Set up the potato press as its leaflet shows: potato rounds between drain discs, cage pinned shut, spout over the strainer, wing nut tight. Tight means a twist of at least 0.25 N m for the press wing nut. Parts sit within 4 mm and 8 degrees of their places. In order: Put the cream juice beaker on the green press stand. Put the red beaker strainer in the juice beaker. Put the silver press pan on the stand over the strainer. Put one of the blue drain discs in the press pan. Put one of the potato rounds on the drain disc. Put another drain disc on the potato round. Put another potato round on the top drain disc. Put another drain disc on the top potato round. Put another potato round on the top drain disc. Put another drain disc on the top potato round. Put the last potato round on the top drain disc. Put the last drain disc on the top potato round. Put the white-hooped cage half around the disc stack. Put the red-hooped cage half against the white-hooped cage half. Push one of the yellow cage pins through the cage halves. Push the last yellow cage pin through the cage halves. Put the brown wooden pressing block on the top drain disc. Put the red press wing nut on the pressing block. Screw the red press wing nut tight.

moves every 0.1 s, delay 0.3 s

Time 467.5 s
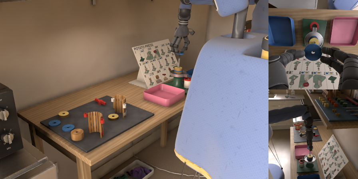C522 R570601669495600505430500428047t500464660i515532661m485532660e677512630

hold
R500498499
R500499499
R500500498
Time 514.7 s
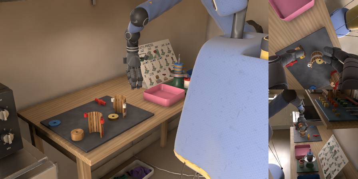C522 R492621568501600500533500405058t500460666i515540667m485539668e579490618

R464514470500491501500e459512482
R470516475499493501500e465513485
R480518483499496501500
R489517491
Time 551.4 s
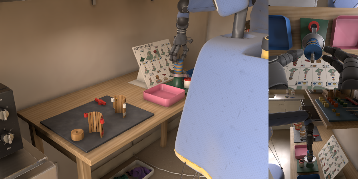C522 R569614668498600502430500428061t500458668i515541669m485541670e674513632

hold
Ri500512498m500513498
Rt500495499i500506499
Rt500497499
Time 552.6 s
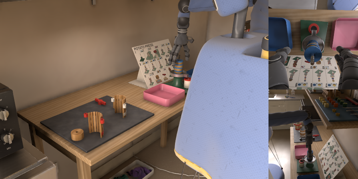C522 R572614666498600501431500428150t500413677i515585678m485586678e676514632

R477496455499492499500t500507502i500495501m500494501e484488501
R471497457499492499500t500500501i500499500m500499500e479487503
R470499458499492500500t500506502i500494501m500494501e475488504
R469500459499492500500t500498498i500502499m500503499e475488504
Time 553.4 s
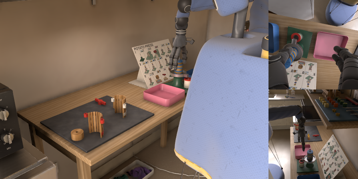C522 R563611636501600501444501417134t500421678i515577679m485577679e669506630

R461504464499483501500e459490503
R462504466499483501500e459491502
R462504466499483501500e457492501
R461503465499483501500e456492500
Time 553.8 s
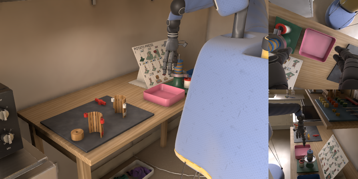C522 R549613620501600501461501408140t500418676i515580678m485581678e653498631

R461502464499483501500e456493498
R461502463499482501500e455493496
R461502463499483501500e454494495
R460502464500483501500e453495494
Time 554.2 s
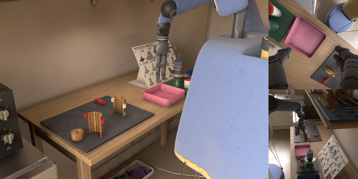C522 R534615606501600500485500401140t500418676i515580678m485581678e634493630

R461503465500483501500e453497493
R461505465499483501500e453498491
R461503465499483501500e454498489
R461503464499483501500e454499487
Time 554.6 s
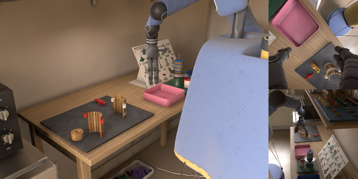C522 R518616591501600500509500400140t500418676i515580678m485581678e613489626

R460502464500483501500e454500485
R459502466500483501500e454501484
R460506468499484501500e455503484
R461510470499485501500
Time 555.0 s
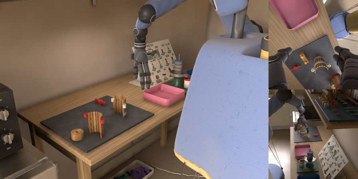C522 R502618577501600500533500406140t500418676i515580678m485581678e592487620

R465515473500486501500
R470518477500487501500
R479518482500492501500
R488515487500497501500e481510496
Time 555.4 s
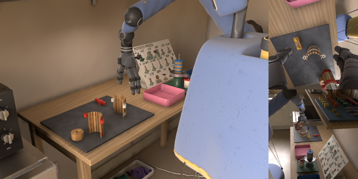C522 R485621564501600500555499416140t500418676i515580678m485581678e572487612

R495508493e491505498
hold
R500499499
hold
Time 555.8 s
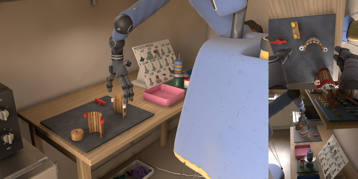C522 R476628556501600500565499424140t500418676i515580678m485581678e559491608

hold
hold
hold
R500500499
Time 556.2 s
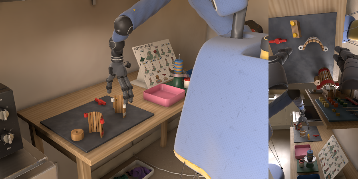C522 R475629556500600500564500424140t500418676i515580678m485581678e559491607

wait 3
R500501498
R500503498
R500506498
R500508499
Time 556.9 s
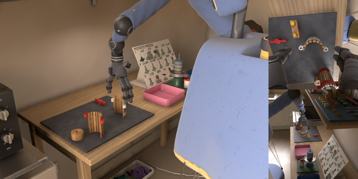C522 R475629556500600500564500423140t500418676i515580678m485581678e559491608

R500510500
R500511500
R499510499500499500500
R499509498
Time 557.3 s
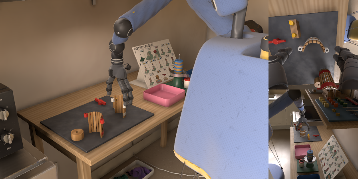C522 R475632556500600500564500423140t500418676i515580678m485581678e557493608

R499507498
R500505499
hold
hold
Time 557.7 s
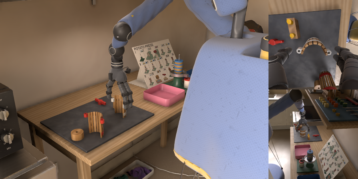C522 R475637556500600500565499424140t500418676i515580678m485581678e555496609

hold
Rt500507500i500495500m500494500
hold
Ri500495500
Ri500495500m500495500
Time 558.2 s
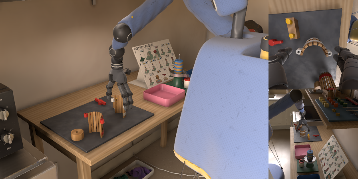C522 R475638556500600500565500424140t500418676i515580678m485580678e555497610

Ri500495500m500495500
Rt500501500i500495500m500494500
Rt500503500i500495500m500494500
Rt500503500i500495500m500494500
Rt500504500i500495500m500494500
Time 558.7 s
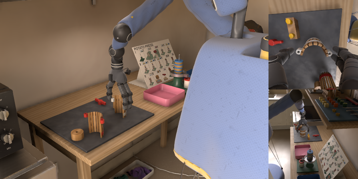C522 R475638556500600500565500424125t500425677i515572678m485572678e555497610

Rt500504500i500495500m500494500
Rt500504500i500494500m500494500
Rt500504500i500494500m500494500
Rt500504500i500494500m500494500
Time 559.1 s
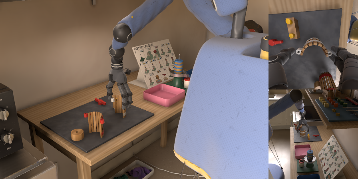C522 R475638556500600500565500424115t500428677i515567678m485566678e555497610

Rt500499500i500500501m500494500
Ri500501500m500494500
hold
Rm500494500
Rm500494500
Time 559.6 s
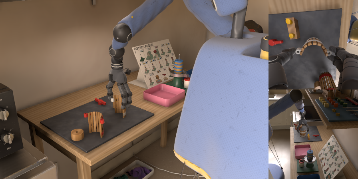C522 R475638556500600500565500424106t500432676i515561678m485559678e555497610

hold
Rm500495500
Rm500495500
Rm500495500
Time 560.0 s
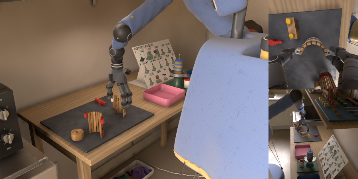C522 R475638556500600500565500424107t500430676i515563678m485554678e555497610

Rm500495500
Rm500495500
Rm500495500
Rm500495500
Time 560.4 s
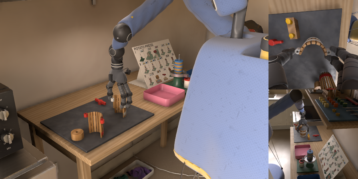C522 R475638556500600500565500424105t500429676i515563678m485549678e555497610

Rm500495500
R500498499m500495500
R501495499m500495500
R501491499m500495500
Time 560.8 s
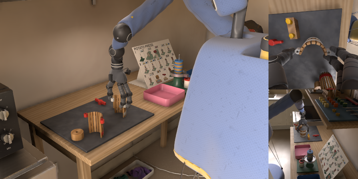C522 R475638556500600500565500424102t500429676i515563678m485544678e555497610

R500487498m500495500e504493497
R499485498m500495500e504492496
R499485498m500495500e505493497
R499487499m500495500e505495498
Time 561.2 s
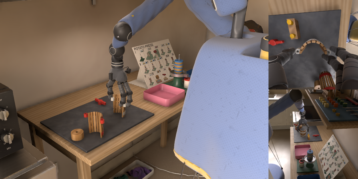C522 R475636557500600500565500424099t500430676i515563678m485539678e556496610

R499489499m500495500
R499493499m500495500
R499496499m500495500
Rm500495500
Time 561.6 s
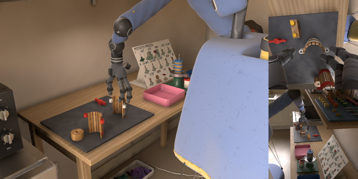C522 R475630556500600500565500424096t500430676i515563678m485533678e558492608

Rm500496500
Rm500496500
Rm500496500
Rm500496500
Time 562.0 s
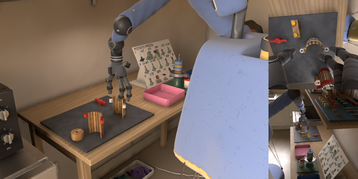C522 R475629556500600500565500424093t500430676i515563678m485527678e558491607

Rm500496500
Rm500496500
Rm500496500
Rm500496500
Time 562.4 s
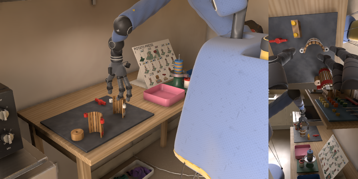C522 R475629556500600500565500424091t500430676i515563678m485523678e558491607

Rm500496500
Rm500496500
Rm500496500
Rm500496500
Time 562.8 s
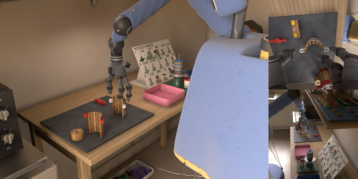C522 R475629556500600500565500424088t500430676i515563678m485519678e558491607

Rm500496500
Rm500495500
Rm500495500
Rm500495500
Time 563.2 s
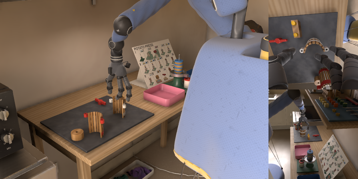C522 R475629557500600500565500424086t500430676i515563678m485514678e558491607

Rt500509500i500498500m500500499
Rt500518501i500491501m500495498
Rt500511500i500494500m500498500
Rt500507500i500495500
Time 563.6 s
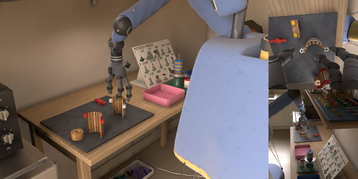C522 R475629556500600500565500424083t500430676i515563678m485509678e558491607

Rt500504500i500495500
Rt500505500i500495500
Rt500505500i500495500
Rt500505500i500495500
Rt500505500i500495500
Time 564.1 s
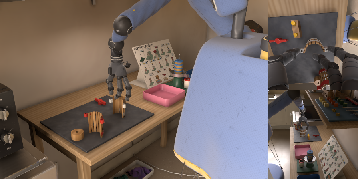C522 R475629556500600500565500424064t500445677i515556678m485507678e558491607

Rt500505500i500495500
Rt500505500i500495500
Rt500505500i500495500
Rt500505500i500495500
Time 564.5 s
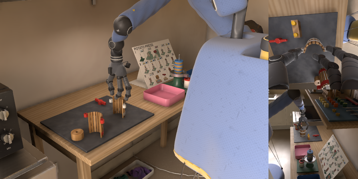C522 R475629556500600500565500424055t500451677i515550678m485507678e558491607

Rt500505500i500495500
Rt500505500i500495500
Rt500501500i500500499
Rt500499500i500501500
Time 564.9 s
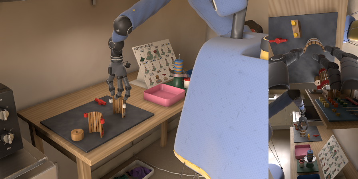C522 R475629556500600500565500424047t500457677i515544678m485507678e558491607

Rt500497500i500502500m500501500
Rt500496500i500503500m500503500
Rt500495500i500504500m500504500
Rt500495500i500505500m500506500
Rt500488500i500513500m500522500
Rt500481499i500520500m500537500
